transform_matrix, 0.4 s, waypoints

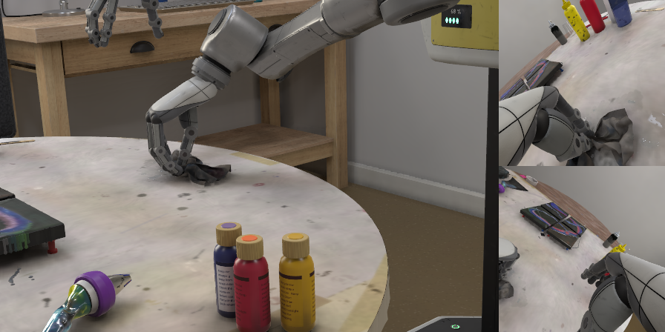R 548 -439 213, 0 0 -100, 100 0 0, 104, tips 9 -10 133, 25 112 135, 7 113 135, -11 113 131. L 599 -244 19, 0 0 -100, -93 37 0, 0, tips 17 -42 134, 27 -55 136, 5 -53 136, -11 -52 131. Camera 1280 832 357, -59 -76 -26, -78 62 -5
right matrix: -0.001 1.000 -0.002 0.548 1.000 0.001 0.001 -0.439 0.001 -0.002 -1.000 0.213; gripper: 0.104; thumb: 0.009 -0.010 0.133; index: 0.025 0.112 0.135; middle: 0.007 0.113 0.135; ring: -0.011 0.113 0.131
left matrix: -0.370 -0.929 0.003 0.599 -0.929 0.370 0.003 -0.244 -0.003 -0.001 -1.000 0.019; gripper: 0.000; thumb: 0.017 -0.042 0.134; index: 0.027 -0.055 0.136; middle: 0.005 -0.053 0.136; ring: -0.011 -0.052 0.131

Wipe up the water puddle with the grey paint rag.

right matrix: -0.001 1.000 -0.001 0.548 1.000 0.001 0.000 -0.439 0.000 -0.001 -1.000 0.213
left matrix: -0.359 -0.933 -0.002 0.616 -0.933 0.359 0.001 -0.243 0.000 0.002 -1.000 0.018; thumb: 0.020 -0.069 0.123; index: 0.021 -0.038 0.129; middle: 0.005 -0.044 0.131
